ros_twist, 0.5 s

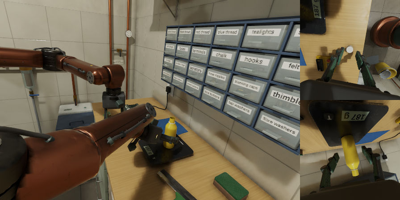R 853 -61 91, 81 31 -50, -36 93 0, 88. L 653 89 67, 0 0 -100, -98 19 0, 46. Camera 522 -536 484, 41 83 -38, 91 -41 8

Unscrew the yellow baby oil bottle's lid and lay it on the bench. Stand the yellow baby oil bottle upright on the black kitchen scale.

right_twist: {linear: {x: -0.110, y: -0.041, z: 0.068}, angular: {x: 0.00, y: 0.00, z: 0.00}}
right_gripper: {position: 0.088}
left_twist: {linear: {x: -0.001, y: -0.001, z: 0.123}, angular: {x: 0.00, y: 0.00, z: 0.00}}
left_gripper: {position: 0.046}
